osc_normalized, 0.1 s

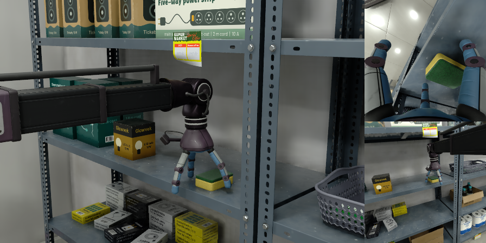R 631 512 25, 4 -3 -100, 71 70 0, 142, tips 0 -82 146, 71 41 147, -71 41 147. Camera 630 -589 417, -4 98 -20, 100 4 0

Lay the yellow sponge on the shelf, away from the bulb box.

[-0.059, -0.057, -0.005, 0.000, 0.000, 0.000, -1.00, 0.000, 0.000, 0.000, 0.000, 0.000, 0.000, 0.000, 0.000, 0.000]
